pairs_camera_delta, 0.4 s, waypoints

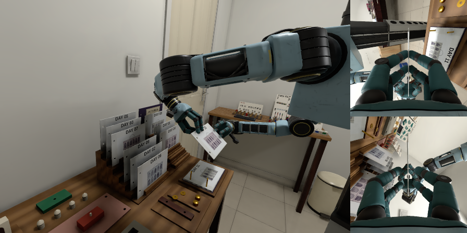R 186 71 766, -61 7 -79, 57 -65 -50, 24, tips 18 -20 131, 19 20 131, -19 20 131, -19 -20 131. L 93 57 683, 65 72 -22, -56 66 50, 0, tips 18 5 130, 19 -6 131, -19 -6 130, -19 5 130. Base. Camera 454, 8 -96 -28

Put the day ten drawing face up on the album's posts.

R: position x=-2 y=+0 z=-3 rotation rx=+0.0 ry=+0.3 rz=-0.8 grip=-14 thumb thumb_x=+0 thumb_y=+9 thumb_z=+0 index index_x=+0 index_y=-7 index_z=+0 middle middle_x=+0 middle_y=-7 middle_z=+0 ring ring_x=+0 ring_y=+7 ring_z=+0 | L: position x=+0 y=-1 z=+0 grip=+1 thumb thumb_x=+0 thumb_y=-28 thumb_z=-20 index index_x=+0 index_y=+42 index_z=-39 middle middle_x=+0 middle_y=+40 middle_z=-38 ring ring_x=+0 ring_y=-40 ring_z=-36 | base forward=+0 left=+0 turn_left=+0.0
